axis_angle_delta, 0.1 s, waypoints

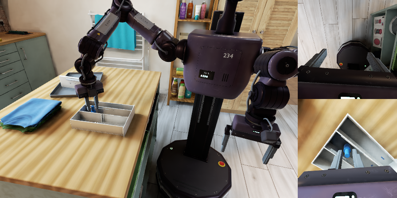R 363 -500 61, -1 1 -100, -84 54 1, 26. L 423 133 93, 0 0 -100, 0 -100 0, 110. Base. Camera 889 -11 500, -81 -32 -50, -38 93 3

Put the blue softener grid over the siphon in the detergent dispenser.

right position: -0.9 -1.3 5.2; rotation: -0.05 -0.02 1.00 5.1; gripper: 2.1
left position: 0.0 0.0 0.0; rotation: -0.75 -0.67 0.02 0.1
base: 0.0 0.0 0.0
